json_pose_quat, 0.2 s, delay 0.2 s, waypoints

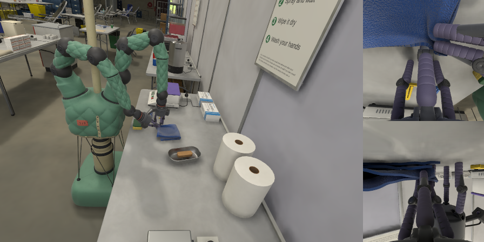R 126 442 36, -27 76 -59, -71 -57 -41, 7. L 70 454 15, -2 0 -100, 67 -75 -1, 46. Camera 1212 427 759, -84 14 -52, 8 99 14
{"right": {"position": [0.126, 0.442, 0.036], "rotation": [0.348, -0.838, 0.304, 0.289], "gripper": 0.007}, "left": {"position": [0.070, 0.454, 0.015], "rotation": [0.003, -0.934, -0.356, 0.011], "gripper": 0.046}}

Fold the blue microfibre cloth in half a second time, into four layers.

{"right": {"position": [0.122, 0.442, 0.034], "rotation": [0.346, -0.839, 0.305, 0.290], "gripper": 0.000}, "left": {"position": [0.060, 0.454, 0.021], "rotation": [0.003, -0.933, -0.360, 0.014]}}
